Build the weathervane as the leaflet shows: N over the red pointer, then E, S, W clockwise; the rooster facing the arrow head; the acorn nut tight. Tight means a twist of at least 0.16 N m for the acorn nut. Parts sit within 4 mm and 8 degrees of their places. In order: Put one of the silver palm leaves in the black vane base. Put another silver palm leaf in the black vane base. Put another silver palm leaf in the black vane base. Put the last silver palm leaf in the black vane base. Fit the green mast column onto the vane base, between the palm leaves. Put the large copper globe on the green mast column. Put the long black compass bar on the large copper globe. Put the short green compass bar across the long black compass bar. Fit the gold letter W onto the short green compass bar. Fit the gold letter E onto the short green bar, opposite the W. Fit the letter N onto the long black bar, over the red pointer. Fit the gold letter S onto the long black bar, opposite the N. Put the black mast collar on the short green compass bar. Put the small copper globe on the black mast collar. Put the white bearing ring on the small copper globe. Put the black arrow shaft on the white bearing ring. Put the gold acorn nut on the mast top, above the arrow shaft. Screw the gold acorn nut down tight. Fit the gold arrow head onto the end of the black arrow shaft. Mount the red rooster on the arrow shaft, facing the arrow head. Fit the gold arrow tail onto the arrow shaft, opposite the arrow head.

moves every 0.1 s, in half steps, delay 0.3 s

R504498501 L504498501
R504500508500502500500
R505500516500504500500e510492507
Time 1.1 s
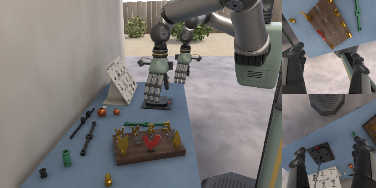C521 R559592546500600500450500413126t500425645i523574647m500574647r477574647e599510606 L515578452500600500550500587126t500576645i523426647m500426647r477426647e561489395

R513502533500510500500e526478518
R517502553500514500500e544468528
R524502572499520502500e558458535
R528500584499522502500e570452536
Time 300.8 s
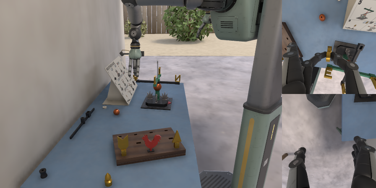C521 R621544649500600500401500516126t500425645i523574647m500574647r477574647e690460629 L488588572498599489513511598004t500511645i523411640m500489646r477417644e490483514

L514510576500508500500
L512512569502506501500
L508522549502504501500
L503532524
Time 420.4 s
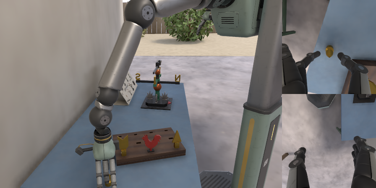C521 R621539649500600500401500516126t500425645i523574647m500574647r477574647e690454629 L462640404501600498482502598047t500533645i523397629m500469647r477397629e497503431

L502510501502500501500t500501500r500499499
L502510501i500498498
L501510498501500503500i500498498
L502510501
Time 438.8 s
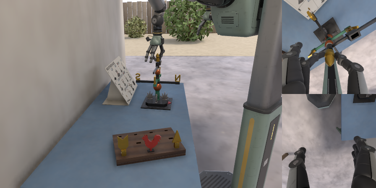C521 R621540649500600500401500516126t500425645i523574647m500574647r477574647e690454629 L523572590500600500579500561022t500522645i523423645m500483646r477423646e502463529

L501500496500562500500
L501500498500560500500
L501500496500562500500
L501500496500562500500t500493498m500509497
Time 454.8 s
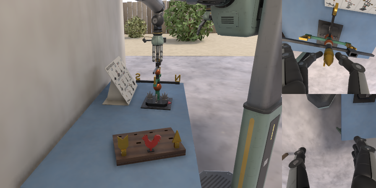C521 R621540649500600500401500516126t500425645i523574647m500574647r477574647e690454629 L524572590500600500497500600033t500526645i523400631m500475647r477397629e497477526

L501498498500440500500
L501498498500438500500
L501500496500440500500
L499500496500438500500
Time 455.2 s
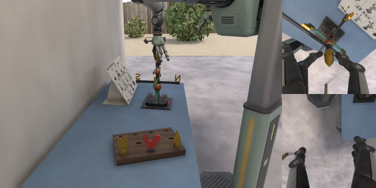C521 R621540649500600500401500516126t500425645i523574647m500574647r477574647e690454629 L524572590500600501453499588033t500526645i523400631m500475647r477397629e496481525

L499498496500440500500
L499498496500440500500
L501498498500456500500
L501498498500478500500
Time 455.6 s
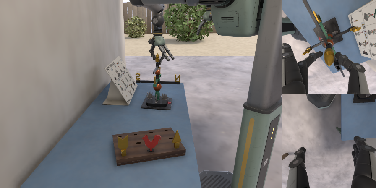C521 R621540649500600500401500516126t500425645i523574647m500574647r477574647e690454629 L524572590500600501418499557033t500526645i523400631m500475647r477397629e496483525

hold
L499500496
hold
hold
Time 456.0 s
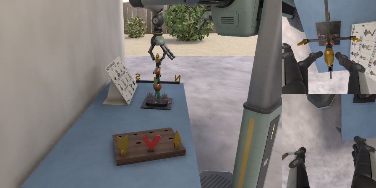C521 R621540649500600500401500516126t500425645i523574647m500574647r477574647e690454629 L524572591500600501406500534033t500526645i523400631m500475647r477397629e496485525

L499498496
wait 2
Lt500498500i500498498m500502500
Lt500495500m500505500
hold
Lt500495500i500497497m500505500
Lt500495500m500505500
Lt500499500m500502500
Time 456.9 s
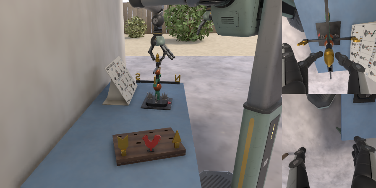C521 R621540649500600500401500516126t500425645i523574647m500574647r477574647e690454629 L524572590500600501406500534028t500524645i523400632m500478647r477397629e496485525

Lt500497499i500498498m500506498r500501501
Lt500493498i500501501m500511496r500504504
Lt500492497i500504503m500513495r500508506
Li500506504r500507506
Lt500491497i500506505m500514495r500506505
Li500507504r500507505
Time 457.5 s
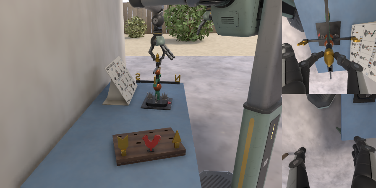C521 R621540649500600500401500516126t500425645i523574647m500574647r477574647e690454629 L524572590500600501406500534023t500521645i523402634m500481647r477400631e496485525

Li500507504r500506504
Li500507504
Li500507504r500505503
Li500507504r500505503
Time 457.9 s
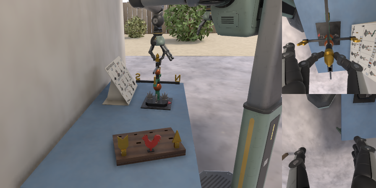C521 R621540649500600500401500516126t500425645i523574647m500574647r477574647e690454629 L524573590500600501406500534022t500521645i523411639m500481646r477409638e496485525

hold
Li500504502r500504502
hold
hold
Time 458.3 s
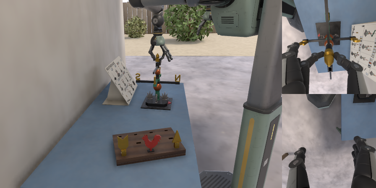C521 R621540649500600500401500516126t500425645i523574647m500574647r477574647e690454629 L524573590500600501406500534022t500521645i523419644m500481646r477414642e496485525

Li500501500r500503501
hold
hold
Lr500503501
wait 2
L501498498502506501500
L499498497500528500500
L499498497500550500500
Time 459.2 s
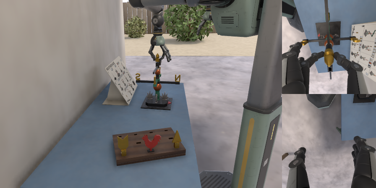C521 R621540649500600500401500516126t500425645i523574647m500574647r477574647e690454629 L524573590500600501406500534022t500521645i523422645m500481646r477422645e496485525

L501498498500560500500
L501498498500562500500
L499498497500562500500
L499498496502560501500
